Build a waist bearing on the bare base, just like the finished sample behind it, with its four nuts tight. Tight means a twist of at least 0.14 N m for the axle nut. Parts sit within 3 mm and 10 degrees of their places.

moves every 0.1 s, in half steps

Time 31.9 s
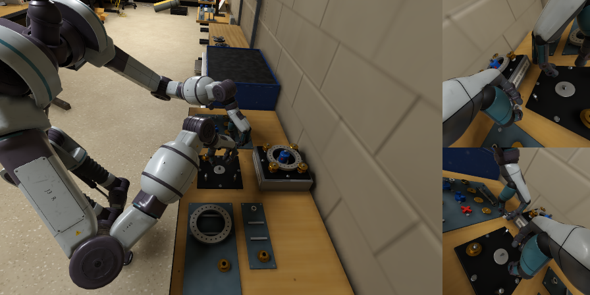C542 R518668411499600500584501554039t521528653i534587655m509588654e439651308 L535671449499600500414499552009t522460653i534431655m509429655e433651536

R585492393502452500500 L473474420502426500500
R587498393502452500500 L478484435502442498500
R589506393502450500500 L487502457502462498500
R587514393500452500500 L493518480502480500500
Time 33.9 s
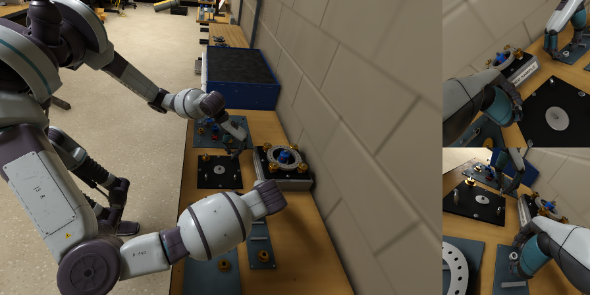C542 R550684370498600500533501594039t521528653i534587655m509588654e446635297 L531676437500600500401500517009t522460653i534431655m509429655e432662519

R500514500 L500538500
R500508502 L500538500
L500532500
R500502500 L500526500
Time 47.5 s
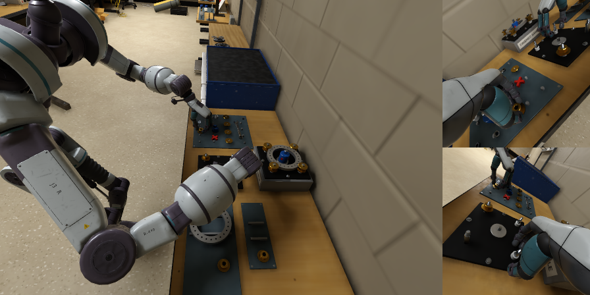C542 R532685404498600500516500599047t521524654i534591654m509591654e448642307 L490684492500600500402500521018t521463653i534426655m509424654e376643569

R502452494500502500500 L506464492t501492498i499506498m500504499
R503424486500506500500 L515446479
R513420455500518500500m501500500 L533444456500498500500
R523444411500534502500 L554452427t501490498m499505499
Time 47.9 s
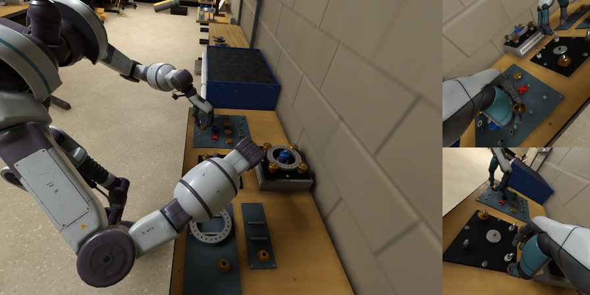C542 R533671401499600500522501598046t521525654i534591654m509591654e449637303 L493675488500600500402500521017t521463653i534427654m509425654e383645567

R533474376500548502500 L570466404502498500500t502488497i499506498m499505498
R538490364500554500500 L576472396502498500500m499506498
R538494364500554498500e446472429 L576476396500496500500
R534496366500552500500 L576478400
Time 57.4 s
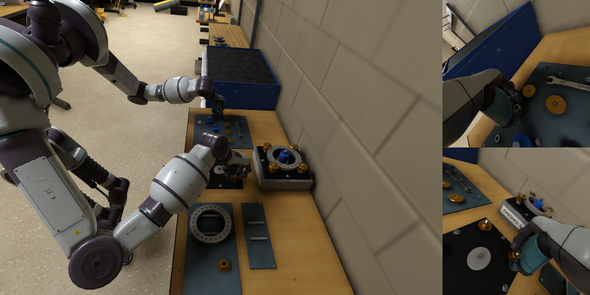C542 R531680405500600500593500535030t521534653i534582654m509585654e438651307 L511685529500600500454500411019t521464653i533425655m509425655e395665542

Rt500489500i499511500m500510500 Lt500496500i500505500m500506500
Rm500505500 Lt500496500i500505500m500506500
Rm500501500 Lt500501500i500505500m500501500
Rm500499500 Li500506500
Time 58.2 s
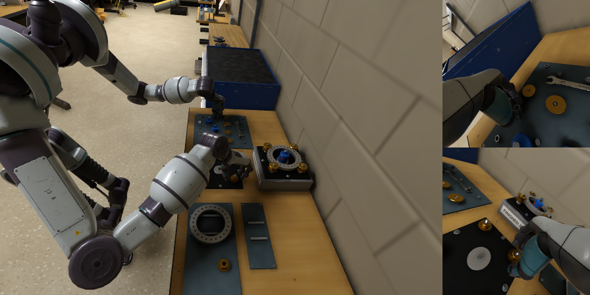C542 R531680405500600500593500535046t521525653i533591654m509591654e438651307 L511685529500600500454500411011t522461653i533430655m509430654e395665542

R500486500e506490494 L500486498t500492499i500503499
R500470496 L498472492500502500500t500491498i499504498m500505498
R498450472500502500500 L496456462500512500500
R491442443500504500500 L494450426500522500500e522494499
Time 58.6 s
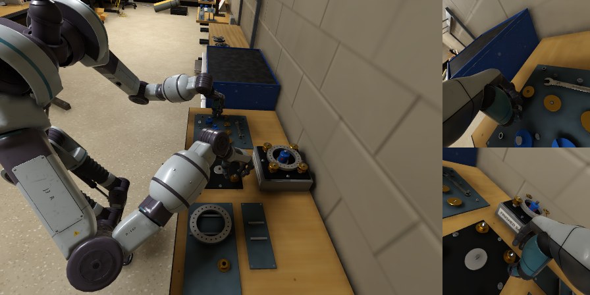C542 R531673401500600500594500535046t521525653i533591654m509591654e439648305 L510679524500600500450500414010t521461653i533430654m509430655e397665542

R488452403500506500500 L492450391500532500500t501492498e529496492
R483474375502508502500 L490458373500538500500t501491498m500506498e531502484
R482490359502508502500 L488470363500542502500t501489497i499505498m499507497e532508474
R482494357500508502500 L490478361500544502500t501488496e534510470
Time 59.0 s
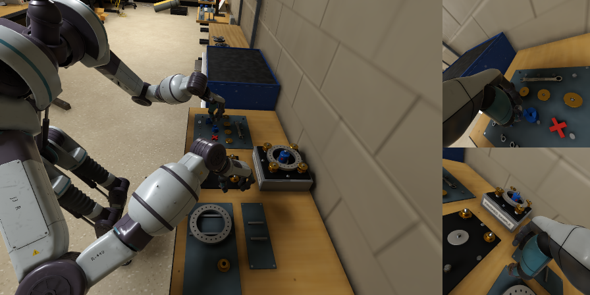C542 R528668376500600500595500530046t521525653i533591654m509591654e429640288 L508671498500600501428501430010t521461653i533430654m509430655e403665539

R482496359500508502500 L490482363500544500500e536508464
R480502359500508502500 L490486361498544500500t501488497e538510460
R482504359500508502500 L490486361498544502500e541510456
R482508359500508502500 L490488359498544502500e543510450
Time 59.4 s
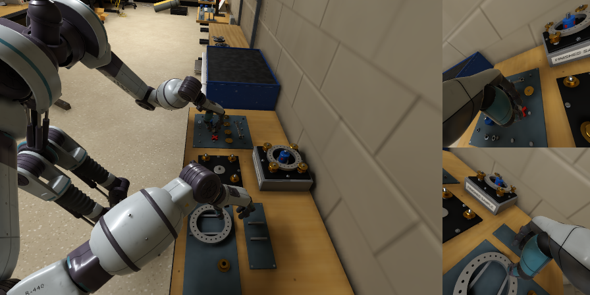C542 R524668347499600500597501524046t521525653i533591654m509591654e413626270 L506668469500600501410500456010t522460653i533430654m508430655e411667531

R482512361500510502500 L490490361498544500500e545508449
R482516365500510500500 L490492361498544500500e545508445
R485522387500508500500 L490492361498544500500e546506441
R489526413 L490494359498544502500e546502437
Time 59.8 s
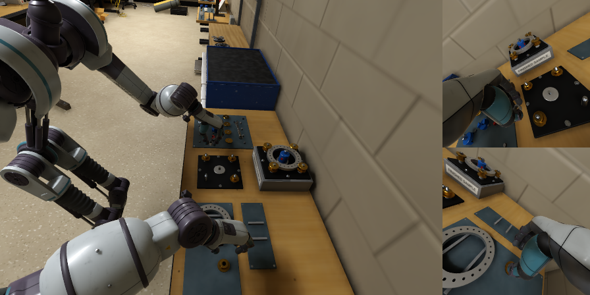C542 R521671322499600500598501519046t521525653i533591654m509591654e399609258 L504666441500600501401500485010t522460653i533430654m508430655e421668520

R495530452 L490498359498544502500e546502435
R499526480498502500500 L492500361498542500500e544500435
R498518498 L490504369498540500500e538500438
R500504502 L491506383498536500500
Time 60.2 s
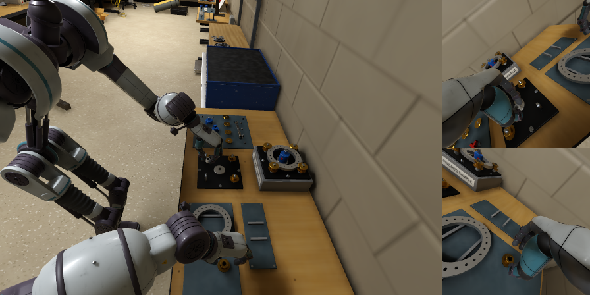C542 R520676317499600499598501518046t521525653i533591654m509591654e396606257 L503666413500600502401500514010t522460653i533430654m508430655e430668507

R500500502500500500500 L495516416496528500500
L497526452496516502500
L499526482
R500498500 L500522496498502500500t500491497i500505499
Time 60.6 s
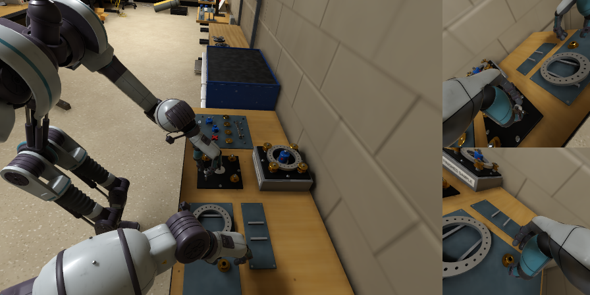C542 R520676318499600500598501518046t521525653i533591654m509591654e396607257 L502670403499600501403499524010t522460653i533430654m508430655e432668501

L500514500t499493498i500504499m500505498
hold
hold
hold
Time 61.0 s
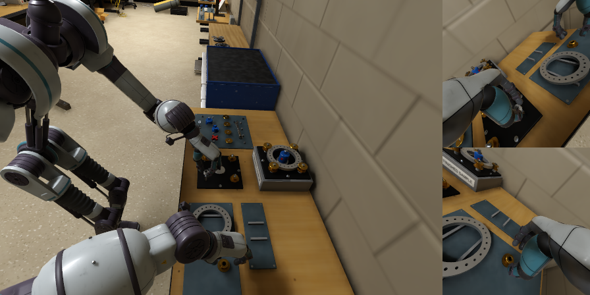C542 R520676317499600500598501518046t521525653i533591654m509591654e396606257 L502672403500600500403500525010t521460653i534430654m509430655e431669502

R500510500 L502502502502500498500
R500520500 L500504502502500496500t501492498
R500530500 L500508500
R500532502 L500514500t501491498m500505498
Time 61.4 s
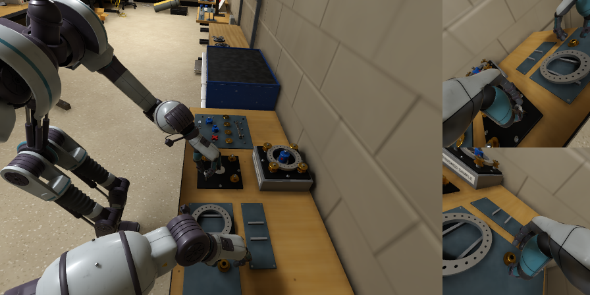C542 R520680317499600500598502518046t521525653i533591654m509591654e396608257 L502673404501600501403501525010t521460653i534430654m509430655e430669502

R500530502 L500522500502500500500
R500524500 L500530500i499504499
R500514498 L500536500
R498510500 L500538502e485506511
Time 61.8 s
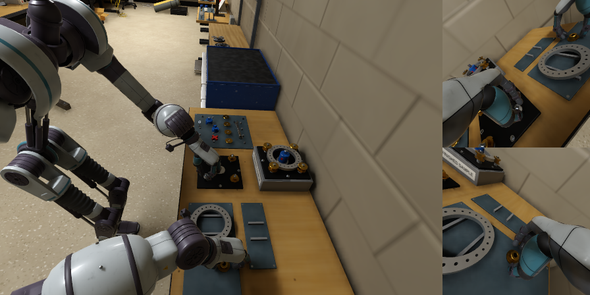C542 R520684317499600500598501518046t521525653i533591654m509591654e396611258 L502679404501600502403500525010t521460653i534430655m509430655e428670503

L500534500t501490497i498505498m500506497e489504509
L502526500
L502516500
L500508500t501489497
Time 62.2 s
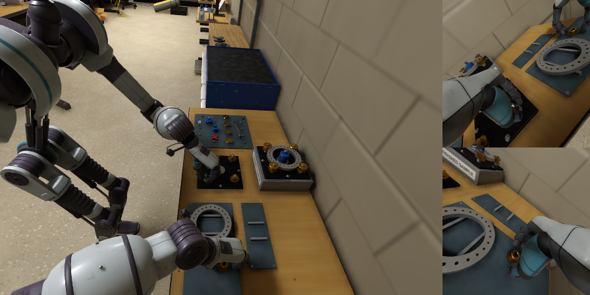C542 R520684317499600500598501518046t521525653i533591654m509591654e396611258 L502684404501600502403501525010t521461653i533431654m509431654e426671504

L500504500
hold
hold
hold
Rt500504500i500497500m500497500 Lt501494499i500502500m500503499
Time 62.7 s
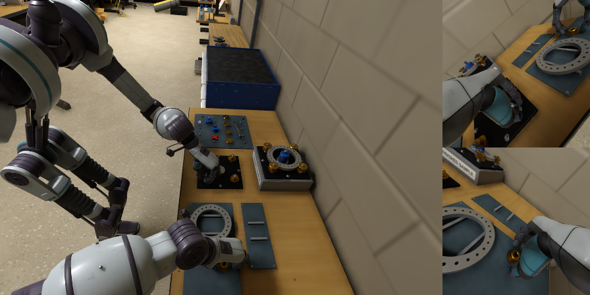C542 R520684317499600500598501518046t521525653i533591654m509591654e396611258 L502684404501600502403501525010t521461653i533431654m509431654e426671504

Rt500505500i500496500m500495500 Lt500501500i500501500m500501500
Rt500505500i500496500m500495500 Li500499500m500499500
Rt500504500i500496500m500495500
Rt500504500i500496500m500495500 Lt500500499i500498500m500498500
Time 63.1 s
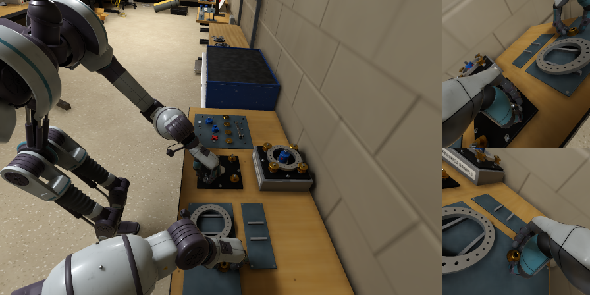C542 R520684317499600500598501518035t521531653i533586654m509585654e396611258 L502684404501600502403501525013t521463653i534429655m509430655e426671504

Rt500504500i500496500m500495500 Lt500501500
Rt500504500i500496500m500495500 Lt500505500i500495500m500494500
Rt500504500i500496500m500495500 Lt500508500i500487499m500486499
Rt500504500i500496500m500495500 Lt500510500i500486499m500485499
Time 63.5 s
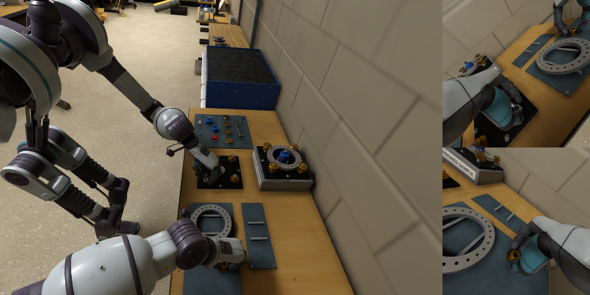C542 R520684317499600500598501518025t522535653i533581654m509580655e396611258 L502684404501600502403501525027t521469653i534421654m509420654e426671504

Rt500504500i500496500m500501500 Lt500510500i500486500m500486500
Rt500499500i500496501m500501500 Lt500511500i500489500m500489500
Ri500496500 Lt501510500i500490500m500490500
Ri500495500 Li500493500
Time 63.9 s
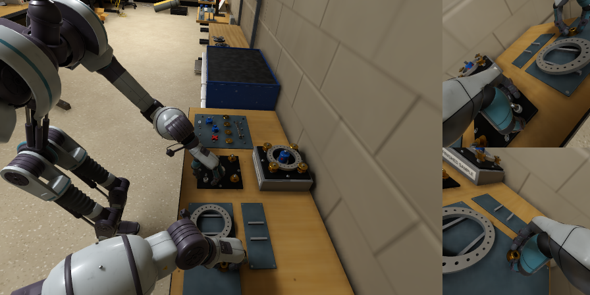C542 R520684317499600500598501518024t522534653i533576655m509581655e396611258 L502684404501600502403501525054t521481653i534406654m509406654e426671504

Ri500493500 Lt500502500
Rt500502500i500499500m500499500 Lt500499500
Rt500506499i500499499m500497499 Lt500498500
Rt500508499
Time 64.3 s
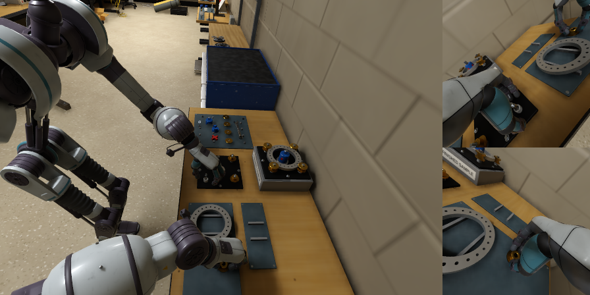C542 R520684317499600500598501518022t521535653i534575655m509580655e396611258 L502684404501600502403501525056t521481653i534404654m509403654e426671504

Ri500498499
R500492500i499497499m500497499 L500492500
R500482500t501507498i499496498m500496498 L500480500
R497464516t501503499i499496499m500499500 L502456504
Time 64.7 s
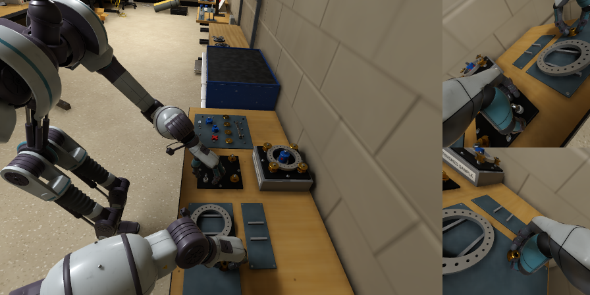C542 R520682318499600500598501518019t521537653i534575654m509577654e396610258 L502682404501600502403501525056t522480653i534404654m509403654e426671504

R491450544t502505499i499494499m500498500 L501428510
R483442575t502507499m500498500 L503422542500498500500e525478520
R478446601t502508498i499493498m500497499 L507444589e504476564
R475458621t502510498m500497499 L511470625500498502500e480476599
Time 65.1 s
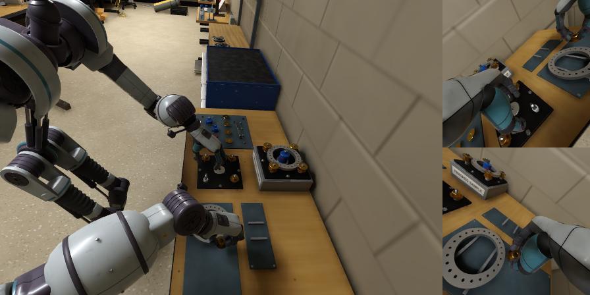C542 R516672334499600500598501518018t521537653i534575655m509576654e399612259 L503668416502600502403501524056t522480653i534404654m509403654e430667509

R472470631t502511497i499492497 L512482639
R472478631t502512497m500496499 L514488639498498502500
R472482629e555574555 L514496635
R472486629e560574564 L512502635
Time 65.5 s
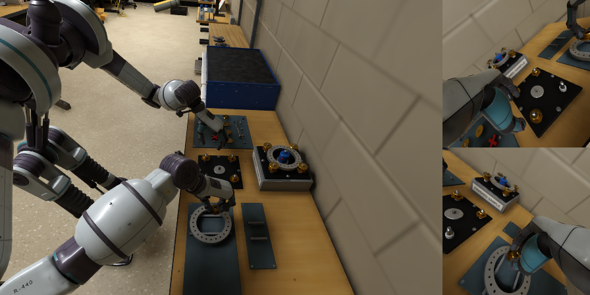C542 R511667360499600500598501518017t521538653i534574655m509576654e408627269 L506666444501600501403501523056t522480653i534404654m509403654e420662531

R472488629e564574572 L512504637500498500500
R470492630 L512508637
R470494632 L512510637500498502500
R473498625 L512512635e435444590
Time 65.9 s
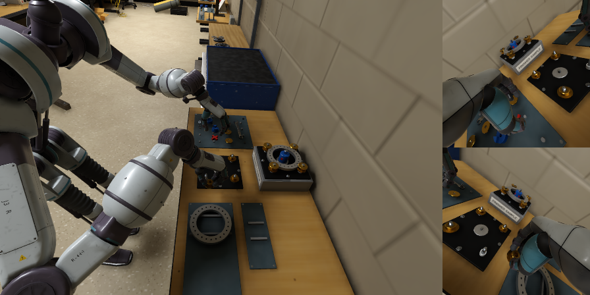C542 R505666387499600500598501518017t521538653i534574655m509576654e421643285 L508668472500600501402500522056t522480653i534404654m509403654e407653551

R475504613 L512516633498498500500
R481510587 L511520619498498500500
R487522553 L508528595
R495526524500498500500 L505530558500498500500
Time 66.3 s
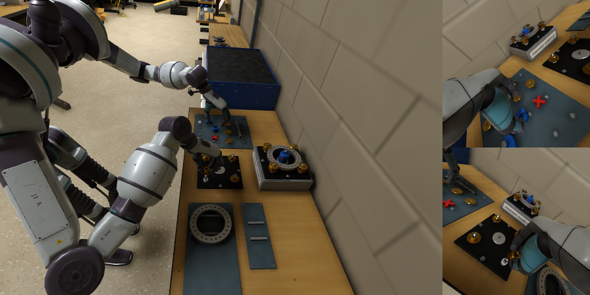C542 R501669403499600499598502518017t521538653i534574655m509576654e428652300 L510673495500600500402500521056t521480653i534404654m509403654e395643566

R500524506 L502528526
R500516500 L502520504
hold
hold
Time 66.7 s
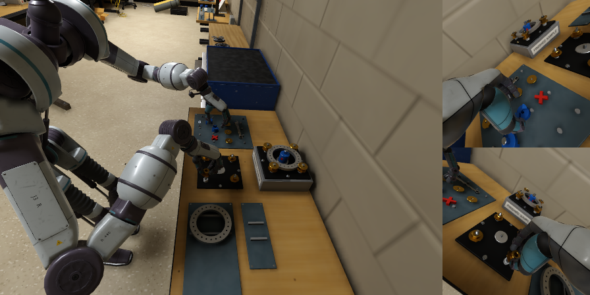C542 R501671403499600500598501519017t521538653i534574655m509576654e427654301 L510676496500600500402500521056t521480653i534404654m509403654e392643566

Rt503511497 L498500500
hold
hold
R498502500496502496500 L500510500
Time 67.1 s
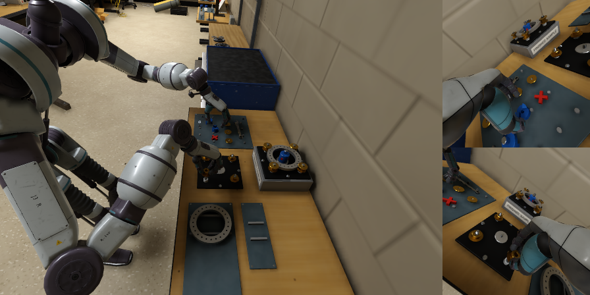C542 R501671403499600499598501518017t522538653i534574655m509576654e427654301 L510676496500600500402500521056t521480653i534404654m509403654e392643567

R498504500494502492500 L500520498
R498508502494500494500 L500530498
R498512502e498498496 L500532498
R500518500e496500496 L500530500
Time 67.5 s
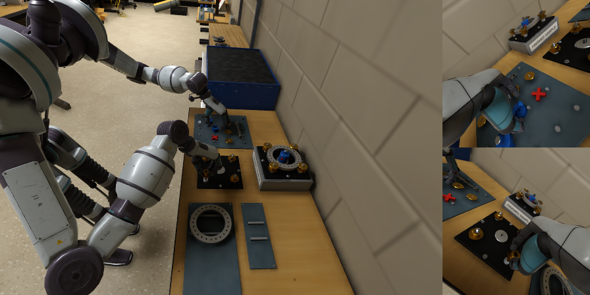C542 R501674403502600496598498518017t522538653i534574655m509576654e426654301 L510682496500600500402500521056t521480653i534404654m509403654e391645565

R500518498e492502496 L500522500
R500518500e492504498 L500514500
R500516500 L500508500
R500518500
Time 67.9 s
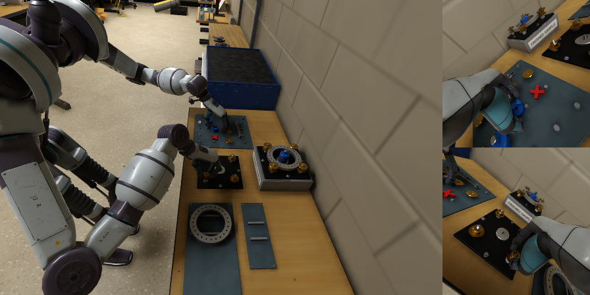C542 R501677403502600496598498518017t522538653i534574655m509576654e425654301 L510685496500600500402500521056t521480653i534404654m509403654e390646565

R500518502
R500514502
R500510500
hold
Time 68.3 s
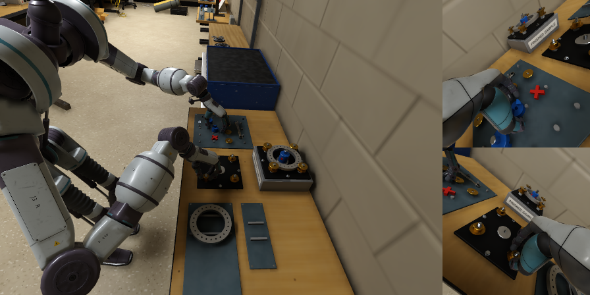C542 R501680403502600496598498518017t522538653i534574655m509575654e424655301 L510685496500600500402500521056t521480653i534404654m509403654e390646565

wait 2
Rt502509498i499494498m499498499 Lt500498500i500501500m500501500
Rt501503499i499498499m500499499 Lt500495500i500504500m500504500
Rt500499500i500501500m500501500
Lt500496500i500504500m500504500
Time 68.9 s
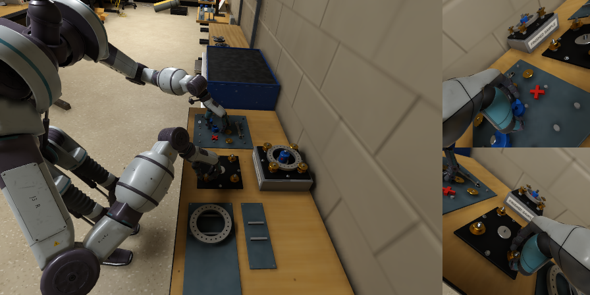C542 R501680403502600496598498518019t522536653i534575655m509576654e424655300 L510685496500600500402500521050t522477653i534407654m509406654e390646565

Rt500499500i500501500m500501500 Lt500496500i500504500m500504500
Ri500501500m500501500 Li500504500m500504500
Rt500497500i500503500m500504500 Lt500497500i500504500m500504500
Rt500493500i500508500m500507500 Lt500497500i500504500m500504500
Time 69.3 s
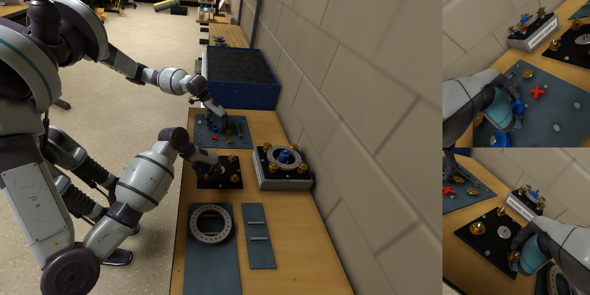C542 R501680403502600496598498518022t522535653i534577655m509578654e424655300 L510685496500600500402500521041t522473653i534412654m509411654e390646565

Rt500491500i500511500m500510501 Lt500497500i500504500m500504500
Ri500510500m500509501 Lt500496500i500504500m500504500
Rt500497500 Lt499496500i500504500m500504500
Rm500503500 Lt499501500i500504500m500499500
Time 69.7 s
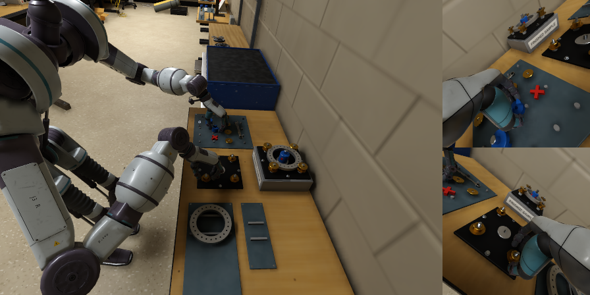C542 R501680403502600496598498518042t521527653i534589655m509588655e424655301 L510685496500600500402500521035t522471653i534416654m509415654e390646565

Ri499501500 Lt500498500i499500500m499500500
Lt501493498i500501499m499502499
Lt501489498i499502499m500505499
Lt501494499i500502500m500503500
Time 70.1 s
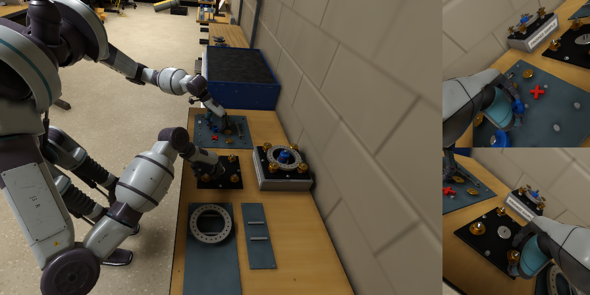C542 R501680403502600496598498518043t521527653i533589655m509589655e424655301 L510685496500600500402500521033t522469653i534416654m509415654e390646565

R500498500 L500498500t500495499m500503499
R500486500 L500486500t500494499i500503499
R500470494 L500472496t500492499i500505499m500505499
R506454468500496500500 L503454476500502500500m500505499
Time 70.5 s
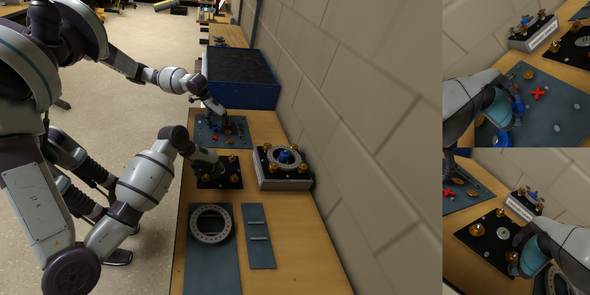C542 R501677403502600496598498518043t521527653i533589655m509589655e424655300 L510683496500600500402500521033t522469653i534416654m509415654e391645565

R512448435502492500500 L505446450
R520454397502488502500e474420402 L507452410500504500500t501491498i499504499
R524468371502484504500e455400383 L509468380502506500500
R526476359502482504500e441388380 L510482362t501489498i499505499m500505498
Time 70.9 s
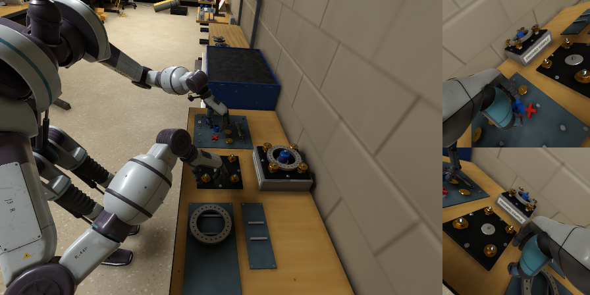C542 R504668385502600497596499526043t521527653i533589655m509589655e420640283 L511674480500600500403500523032t522469653i534417654m509416654e402650557

R527482357504482504500 L512488362500506500500m500506498
R526486359504482502500 L512490364500506500500
R526488361504482502500 L512492364500506500500
R524494367504482502500 L510496362500506500500
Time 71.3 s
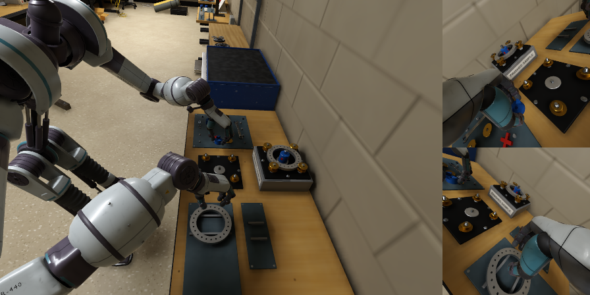C542 R510665357500600498592501539043t521527653i533589655m509589655e407617264 L514671452500600501404500527032t522469653i534417654m509416654e418659538

R523500381502486502500 L510502364500506500500
R517508411502490502500 L509508374500504500500e556520409
R509512444502494502500 L509510390500504500500
R503508476 L507518424
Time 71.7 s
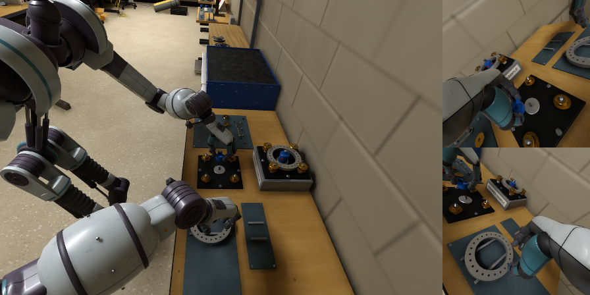C542 R513666338498600500589502546043t521527653i533589655m509589655e400604257 L516673426499600501405499530032t522469653i534417654m509416654e430663519

R502502492 L504526458
L501526486
L500522498
hold
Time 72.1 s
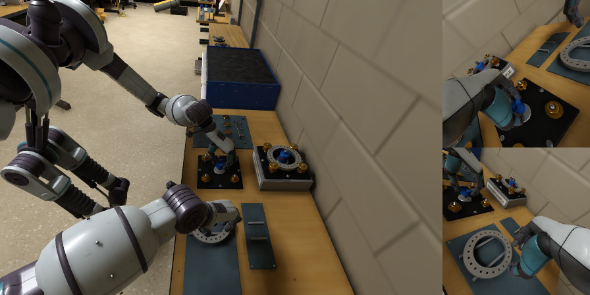C542 R513666337498600500589502546043t521527653i533589655m509589655e400603256 L517677420500600501405499530032t522469653i534417654m509416654e430665514

L500506500498502500500
hold
hold
hold
Rt500492502i501511500m500505500
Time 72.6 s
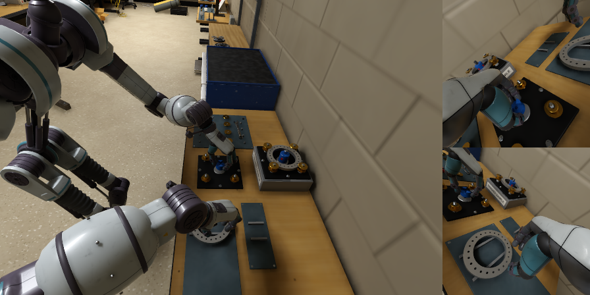C542 R513666337498600500589502546043t521527653i533589655m509589655e400603256 L517678420500600500405500531032t522469653i534417654m509416654e429665515

Rt498469500i500536495m500523498
Rt499447491i498553487m499545492
Rt500440477i496556477m497560480
Rm497544482
